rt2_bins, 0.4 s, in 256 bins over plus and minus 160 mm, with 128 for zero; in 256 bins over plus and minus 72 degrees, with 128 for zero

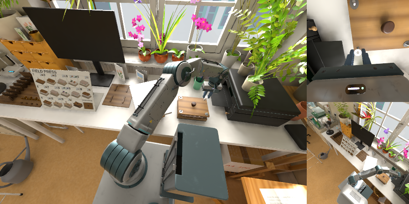R -348 -536 114, 0 0 -100, 100 5 0, 23. Base. Head -80 53. Camera -64 77 773, 10 -60 -80, -99 -17 0

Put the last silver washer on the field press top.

0 129 128 120 128 128 128 255 128 128 128 128 128
